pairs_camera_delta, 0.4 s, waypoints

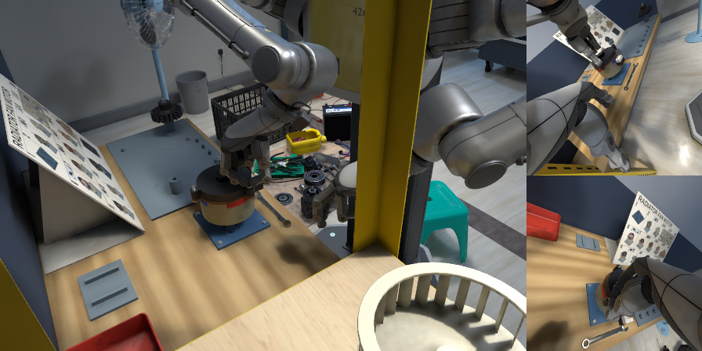R -25 14 770, 8 82 57, -99 0 14, 0, tips 18 42 123, 20 59 124, 7 49 68, -11 46 60. L 164 76 726, 9 82 57, 97 5 -22, 104, tips 9 10 133, 26 -112 134, 7 -112 135, -11 -43 71. Base. Camera 553, -8 -82 -56

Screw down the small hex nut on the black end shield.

R: position x=+0 y=+2 z=+0 rotation rx=+1.3 ry=+10.9 rz=+7.6 thumb thumb_x=+1 thumb_y=+9 thumb_z=-4 index index_x=+1 index_y=-8 index_z=-4 middle middle_x=+0 middle_y=+0 middle_z=+1 ring ring_x=+0 ring_y=+0 ring_z=+0 | L: grip=-1 thumb thumb_x=+0 thumb_y=+0 thumb_z=+1 index index_x=+0 index_y=+0 index_z=+0 middle middle_x=+0 middle_y=-1 middle_z=+0 ring ring_x=+0 ring_y=+0 ring_z=+0 | base forward=+0 left=+0 turn_left=+0.0
